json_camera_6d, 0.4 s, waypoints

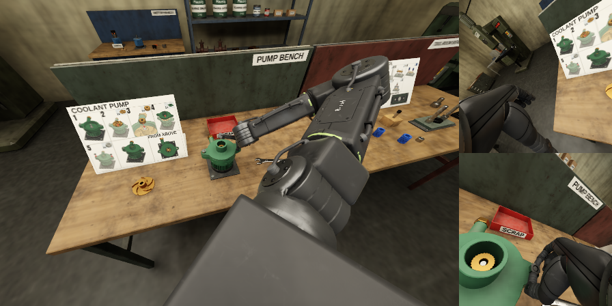R 41 -32 680, -13 58 80, 26 -76 60, 5, tips 15 26 90, 15 50 91, 5 37 57, -8 34 51, -17 33 46. L -477 107 298, 0 68 74, 83 42 -38, 81, tips 13 10 103, 18 -89 104, 3 -90 105, -11 -90 102, -24 -88 86. Base. Head -56 48. Camera 598, 0 -67 -74
{"right": {"position": [0.041, -0.032, 0.680], "rotation": [-0.956, -0.288, 0.054, 0.262, -0.759, 0.595], "gripper": 0.005, "thumb": [0.015, 0.026, 0.090], "index": [0.015, 0.050, 0.091], "middle": [0.005, 0.037, 0.057], "ring": [-0.008, 0.034, 0.051], "little": [-0.017, 0.033, 0.046]}, "left": {"position": [-0.477, 0.107, 0.298], "rotation": [0.565, -0.609, 0.557, 0.825, 0.417, -0.381], "gripper": 0.081, "thumb": [0.013, 0.010, 0.103], "index": [0.018, -0.089, 0.104], "middle": [0.003, -0.090, 0.105], "ring": [-0.011, -0.090, 0.102], "little": [-0.024, -0.088, 0.086]}, "base": [0.000, 0.000, 0.000], "head": [-0.970, 0.830]}

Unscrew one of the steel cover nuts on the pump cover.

{"right": {"position": [0.040, -0.034, 0.680], "rotation": [-0.769, 0.441, -0.463, -0.634, -0.618, 0.465], "gripper": 0.000, "thumb": [0.016, 0.036, 0.086], "index": [0.017, 0.041, 0.087], "middle": [0.005, 0.037, 0.054], "ring": [-0.008, 0.034, 0.049], "little": [-0.018, 0.034, 0.044]}, "left": {"position": [-0.476, 0.107, 0.298], "rotation": [0.565, -0.608, 0.558, 0.825, 0.416, -0.382], "gripper": 0.081, "thumb": [0.013, 0.010, 0.103], "index": [0.018, -0.089, 0.104], "middle": [0.003, -0.090, 0.105], "ring": [-0.011, -0.090, 0.102], "little": [-0.024, -0.088, 0.086]}, "base": [0.000, 0.000, 0.001], "head": [-0.969, 0.830]}
